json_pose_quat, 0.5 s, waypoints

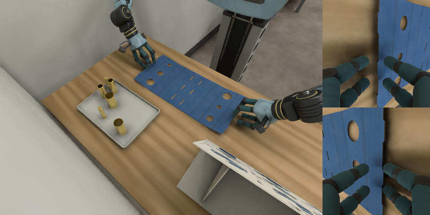R 400 -220 29, 1 59 -81, 0 -81 -59, 19, tips 19 -18 131, 19 18 131, -19 18 131, -19 -18 131. L 402 234 28, 0 -60 -80, -1 -80 60, 20, tips 19 18 131, 19 -18 131, -19 -18 131, -19 18 131. Base. Camera 840 243 594, -41 -38 -83, -63 77 -3
{"right": {"position": [0.400, -0.220, 0.029], "rotation": [0.311, -0.950, 0.003, -0.002], "gripper": 0.019, "thumb": [0.019, -0.018, 0.131], "index": [0.019, 0.018, 0.131], "middle": [-0.019, 0.018, 0.131], "ring": [-0.019, -0.018, 0.131]}, "left": {"position": [0.402, 0.234, 0.028], "rotation": [0.319, 0.948, -0.005, 0.000], "gripper": 0.020, "thumb": [0.019, 0.018, 0.131], "index": [0.019, -0.018, 0.131], "middle": [-0.019, -0.018, 0.131], "ring": [-0.019, 0.018, 0.131]}, "base": [0.000, 0.000, 0.000]}

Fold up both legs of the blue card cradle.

{"right": {"position": [0.402, -0.214, 0.024], "rotation": [0.293, -0.956, 0.004, 0.000]}, "left": {"position": [0.402, 0.205, 0.024], "rotation": [0.347, 0.938, -0.001, 0.000], "index": [0.019, -0.017, 0.131], "middle": [-0.019, -0.017, 0.131]}}
